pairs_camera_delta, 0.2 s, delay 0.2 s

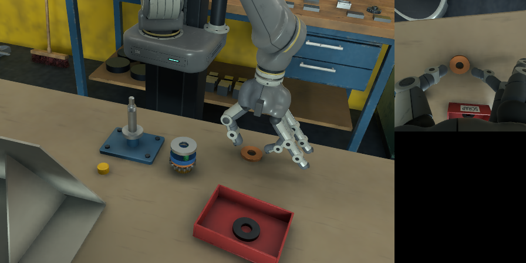R 136 31 877, -8 81 59, 93 27 -25, 52, tips 0 -41 169, 30 123 159, 0 35 167, -30 121 160. Camera 565, 8 -80 -59

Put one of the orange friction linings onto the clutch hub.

position x=-3 y=+15 z=+13 rotation rx=+0.0 ry=+0.0 rz=+0.0 grip=+5 thumb thumb_x=+0 thumb_y=-1 thumb_z=-3 index index_x=+0 index_y=+1 index_z=-1 middle middle_x=+0 middle_y=+4 middle_z=+0 ring ring_x=+0 ring_y=+4 ring_z=-4
